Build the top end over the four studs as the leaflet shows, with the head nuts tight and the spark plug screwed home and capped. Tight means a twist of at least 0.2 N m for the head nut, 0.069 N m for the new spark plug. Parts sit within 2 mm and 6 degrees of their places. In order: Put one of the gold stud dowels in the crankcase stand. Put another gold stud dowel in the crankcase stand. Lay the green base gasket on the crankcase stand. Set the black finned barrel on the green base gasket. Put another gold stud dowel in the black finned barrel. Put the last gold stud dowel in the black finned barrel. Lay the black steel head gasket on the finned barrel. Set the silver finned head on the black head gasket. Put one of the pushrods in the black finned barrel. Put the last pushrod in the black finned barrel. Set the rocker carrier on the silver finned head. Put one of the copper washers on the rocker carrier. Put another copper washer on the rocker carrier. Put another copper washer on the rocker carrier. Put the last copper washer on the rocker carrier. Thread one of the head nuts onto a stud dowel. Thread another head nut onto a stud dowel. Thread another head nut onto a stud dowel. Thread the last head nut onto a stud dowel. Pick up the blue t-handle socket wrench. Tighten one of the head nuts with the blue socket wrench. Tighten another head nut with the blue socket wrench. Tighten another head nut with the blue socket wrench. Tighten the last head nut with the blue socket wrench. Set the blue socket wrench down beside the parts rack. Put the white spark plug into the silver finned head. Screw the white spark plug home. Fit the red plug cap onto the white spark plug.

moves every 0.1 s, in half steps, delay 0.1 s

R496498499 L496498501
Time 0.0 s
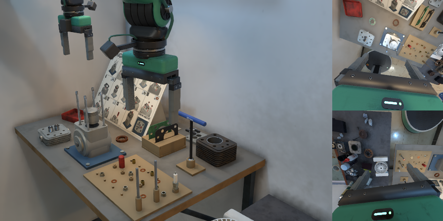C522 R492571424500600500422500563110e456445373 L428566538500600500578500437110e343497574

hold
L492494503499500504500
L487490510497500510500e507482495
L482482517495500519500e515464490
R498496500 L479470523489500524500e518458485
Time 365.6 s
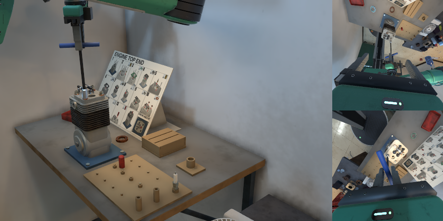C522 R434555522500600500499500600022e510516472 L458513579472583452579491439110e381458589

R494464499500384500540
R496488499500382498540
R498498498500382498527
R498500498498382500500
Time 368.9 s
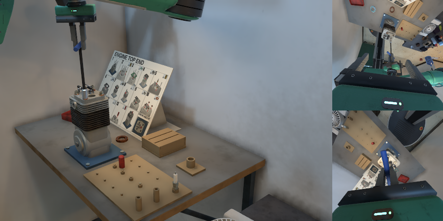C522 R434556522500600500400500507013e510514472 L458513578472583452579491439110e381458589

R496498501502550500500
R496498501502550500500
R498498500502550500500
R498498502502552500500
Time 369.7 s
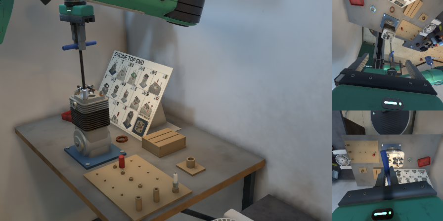C522 R434556522500600500428500569013e510517472 L458513578472583452579491439110e381458589

R498498500502532500500
R498498500502524500500e502492498
R498498502502522500500
R498498502500522500500e504482499
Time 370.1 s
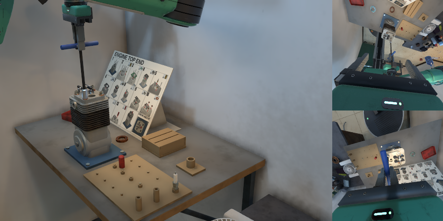C522 R434556522500600500444500583013e509517471 L458513578472583452579491439110e381458589

R498498500500500500500e500500498
hold
hold
R496498499
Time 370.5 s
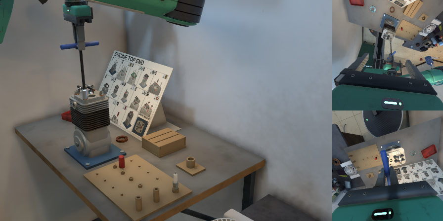C522 R435556522499600500445500584013e510517471 L458513579472583452579491439110e381458589

hold
hold
R496488501
R496476501500498500500e503476508
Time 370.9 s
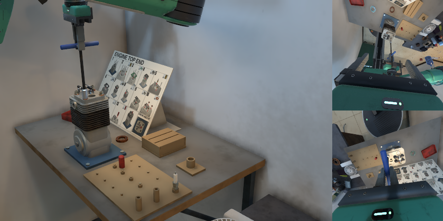C522 R434556522500600500445500584013e510517471 L458513578472583452579491439110e381457589

R496464501500466500500e509446509
R496458501500422500500e509444509
R498466502500396500500e505462505
R497484505500390500500
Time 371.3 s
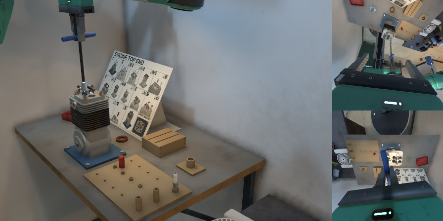C522 R434549522500600500418500557013e511508473 L458513579472583452579491439110e381457589

R500494512500390498500
R499498518500390498500
R498498527498388498500
R496498531498388500500
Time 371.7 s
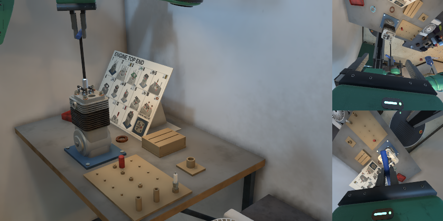C522 R435548525500600499403500477013e511506475 L458513578472583452579491439110e381458589

R499498535500390500500
R499498536502390500500
R501496536500388500500e495488519
R503496536500388498500e495486519
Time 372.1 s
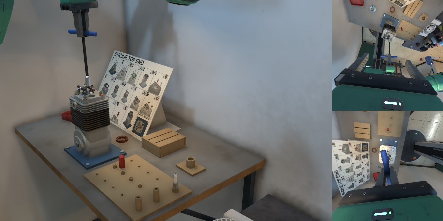C522 R435548533501600499451500413013e509506480 L458513579472583452579491439110e381458589

R501496534500388498500e496494517
R498498531500390500500e492496517
R497498525500390500500e496492513
R499498518500388500500
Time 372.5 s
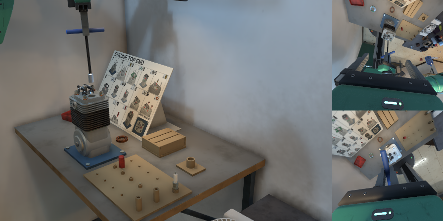C522 R436548541501600500532499405013e508503484 L458513579472583452579491439110e381457589

R498500512500388500500
R497506507500390500500
R498510500500422500500
R498508498500468500500
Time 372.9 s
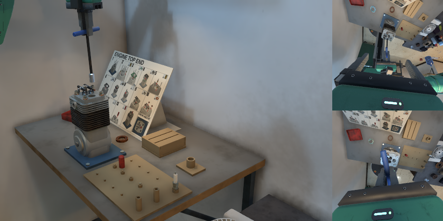C522 R436549543501600500591499458013e507503485 L458513579472583452579491439110e381458589

R498504498
hold
R496498501
R496498501500498500500
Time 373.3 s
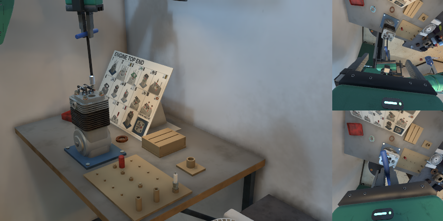C522 R436551543501600501593499464013e507504485 L458513579472583452579491439110e381458589

hold
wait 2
R496498499
R494502499500502500500
R494506499
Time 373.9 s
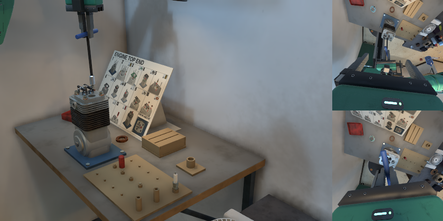C522 R436551543501600500594499465013e507504485 L458513579472583452579491439110e381458589

R496508501
R496508501
R496508499
R496506499
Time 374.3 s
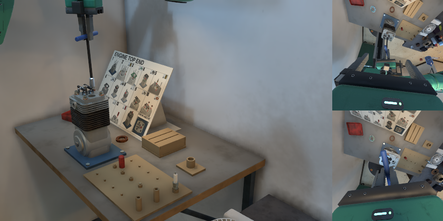C522 R436553543501600500593499464013e507505485 L458513579472583452579491439110e381458589

R496504499
hold
hold
hold
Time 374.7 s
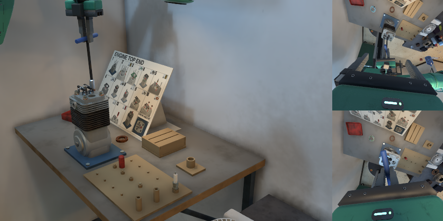C522 R436554543501600500593499464013e507506485 L458513579472583452579491439110e381458589

hold
hold
R496500499
hold
R496498499
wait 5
R496496501500546500500
R498496502500590500500
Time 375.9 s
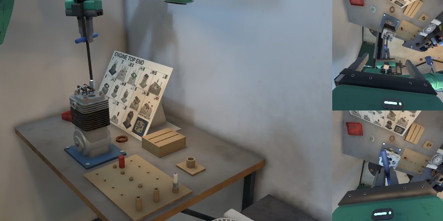C522 R436554543501600501592499460013e507506485 L458513579472583452579491439110e381458589

R498496502500606500500
R498496500502608500500
R498496500502608500500
R498496500502608500500
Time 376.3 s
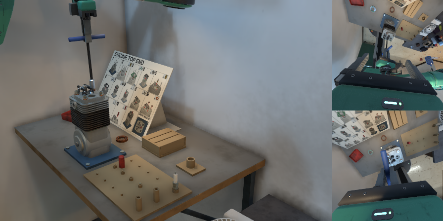C522 R436554543501600500536500407013e507508485 L458513579472583452579491439110e381458589

R500496500500608500500e500508498
R500498500500608500500
R500498498500610500500
R498498498500608498500
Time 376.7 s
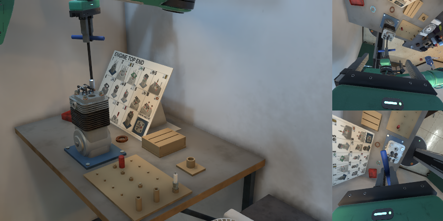C522 R436554544500600499456500410013e506511485 L458513579472583452579491439110e381458589

R498498498500608498500
R500498498500608498500
R499498496500608500500
R499498496500608500500e501500496
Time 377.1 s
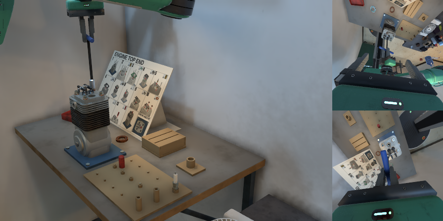C522 R437554543500600499405500470013e506514484 L458513579472583452579491439110e381458589

R497498496500608500500e506474499
R497498496500608498500
R495498497500610498500
R495498497500610500500e498512498
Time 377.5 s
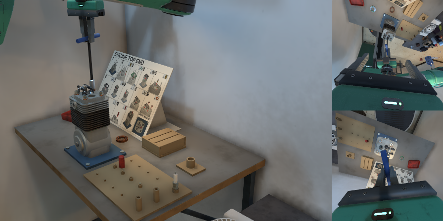C522 R437554543500600500413500549013e506513484 L458513579472583452579491439110e381458589

R495498497500608500500
R495498497500608500500
R496498499500608500500
R496498499500602500514
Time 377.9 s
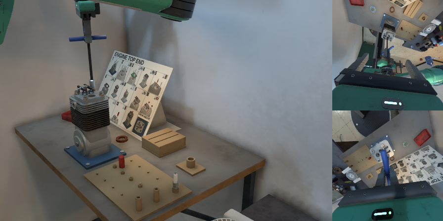C522 R436554542500600501476499597013e506516483 L458513579472583452579491439110e381458589

R496498499500564500509
R496498499500522500500
hold
hold
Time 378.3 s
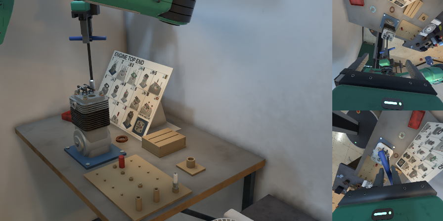C522 R436554542500600501514499599022e505518483 L458513579472583452579491439110e381458589

hold
R496472503500450498540e505468509
R498450502500402498540e512424512
R498460502500384498540e511434507
R496486501498382500540e506468501
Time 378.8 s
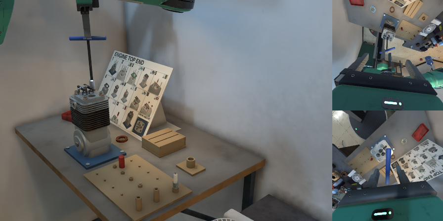C522 R436548543501600501468499595062e506510485 L458513579472583452579491439110e381458589

R496498499498380500500e502490500
R498498498500380500500
R498498498500382500500
R498500498500382498500
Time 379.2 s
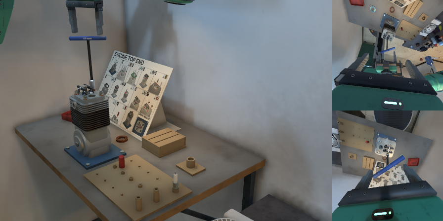C522 R436548543500600500406500534091e507506485 L458513579472583452579491439110e381457589

R496498501500382498500
R496498501498382498500
R498498500498380500500
R498498498500380500500e502490498
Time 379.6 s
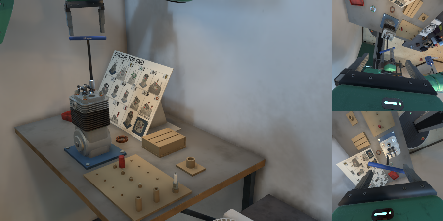C522 R436548543500600500421500439091e507505485 L458513579472583452579491439110e381458589

R498498498500382500500
R496498499500382500500
R496498499500382500500
R496500499500382498500
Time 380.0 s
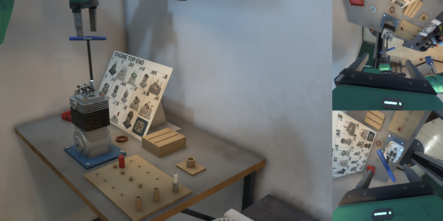C522 R436548543500600500486500401091e507503485 L458513578472583452579491439110e381458589

R496500501500382498500
R496498501500380500500e502488500
R498496500500380500500
R498498498500382500500
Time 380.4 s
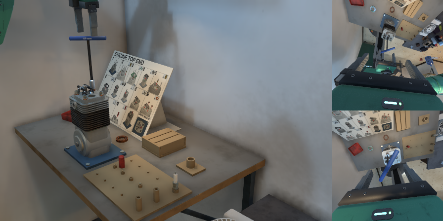C522 R436548543501600500569500428091e507502485 L458513579472583452579491439110e381458589

R496498499500382500500
R496498499500382500500
R498498500500382500500
R498502500500390498500
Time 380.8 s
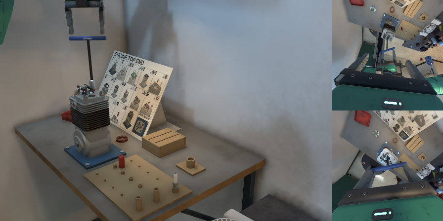C522 R436548543500600500600500508091e508501485 L458513579472583452579491439110e381458588

R496524499500430498500
R496542499500474500500e499518496
R496532499
hold
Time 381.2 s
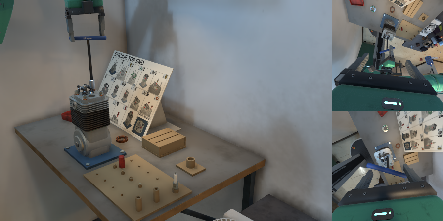C522 R436554543501600500587499548091e507503485 L458513579472583452579491439110e381457589

hold
hold
hold
R498498500500550500460
R498498500500600500460
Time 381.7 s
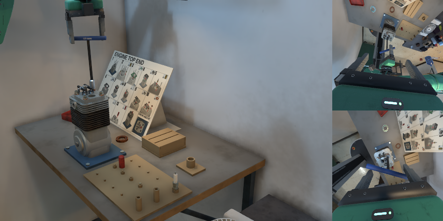C522 R436554543501600500588499548091e507503485 L458513579472583452579491439110e381458589

R498498498500618500460
R498498498502618500460
R498498498502618500471
R496498499500618500500e500506500
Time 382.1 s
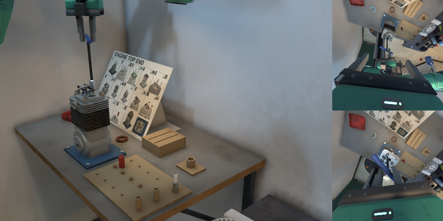C522 R436554543500600500595500470017e507506484 L458513579472583452579491439110e381457589

R496498501500620500500
R496500501500620500500
R498500500500618500500
R498500498500618500500
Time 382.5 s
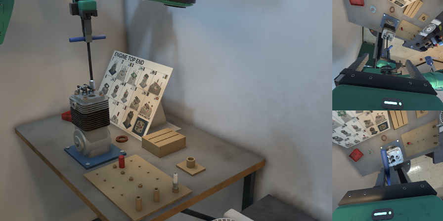C522 R436554543501600500536500407013e507508485 L458513579472583452579491439110e381458589

R498500498500620500500
R498500498500620500500
R498500498500618500500e496512501
R496500501500618500500
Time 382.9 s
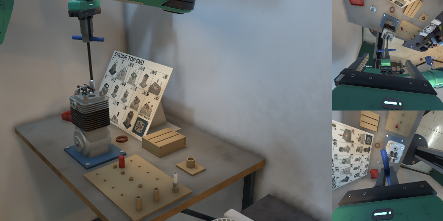C522 R436554543501600500450500413013e506512484 L458513579472583452579491439110e381458589

R496500501500618500500
R496500499502618500500
R498500498502620500500e502498498
R498500498502620500500e506476499
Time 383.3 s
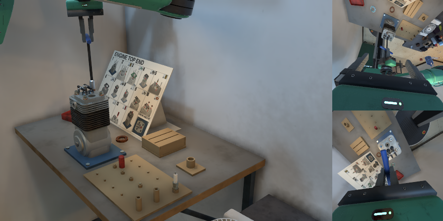C522 R436554543501600500401501484013e505515484 L458513579472583452579491439110e381458589

R498500498502618500500
R498500500502618500500
R498500500500618500500
R498500498500620500500e498514498
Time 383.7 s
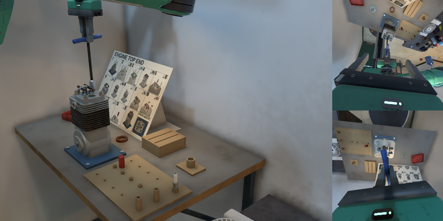C522 R436554543500600500426500567013e506513484 L458513579472583452579491439110e381458588

R498500498502620500500
R498500498502610498515
R498500498500568498509
R498498500500524500500
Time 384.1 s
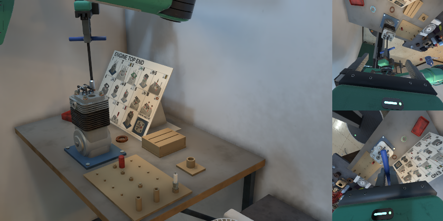C522 R436554543500600500504500600018e505517484 L458513579472583452579491439110e381458588

hold
hold
R496498499500500498500
hold
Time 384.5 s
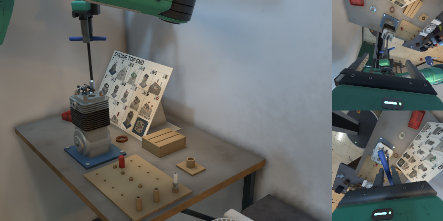C522 R436554543500600500514500599022e505517484 L458513579472583452579491439110e381458588

hold
hold
R498474500500450500540e509450505
R496454501500400500540e515426506
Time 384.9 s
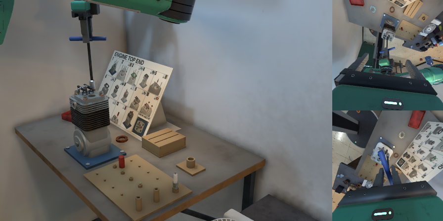C522 R436554543501600500515500599022e505517484 L458513579472583452579491439110e381458588

R496464499500384500540
R496488499500382500540
R498498498498380500528
R500500498498382500500
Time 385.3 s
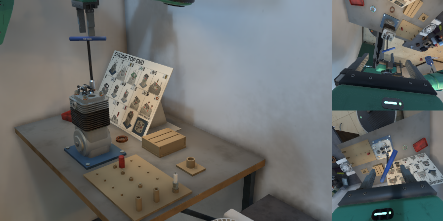C522 R436548543500600501439500579084e507507485 L458513579472583452579491439110e381458589

R498498500500382500500
R496498501500382500500e502488500
R496498499500382498500
R498498498500380498500
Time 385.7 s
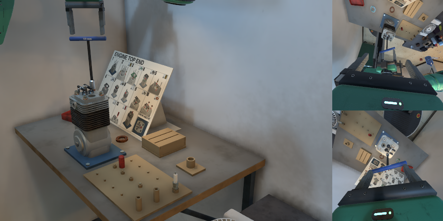C522 R436548543500600500400500502090e507505485 L458513579472583452579491439110e381458589

R496498499500380500500
R498498500500382500500
R498498500500382498500
R496500499500382498500
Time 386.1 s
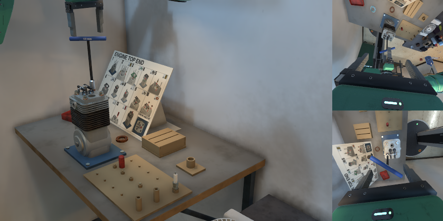C522 R436548543500600500436500423090e507504485 L458513579472583452579491439110e381458589

R494500499498382500500e500492502
R496498499498382500500
R498496498500380500500
R498498498500380500500
